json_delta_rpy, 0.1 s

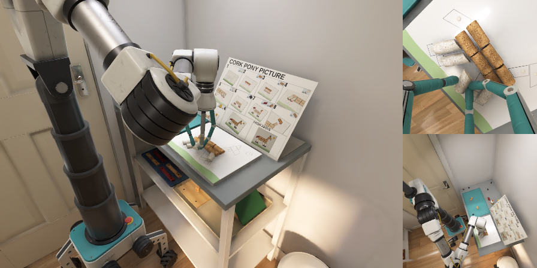R 301 -353 52, -12 -3 -99, 26 -97 0, 13, tips 0 -29 199, 5 1 200, -4 1 200. Base. Camera -180 -805 532, 61 57 -55, 68 -73 0

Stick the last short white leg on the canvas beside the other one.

{"arm": {"grip": 0.00}}
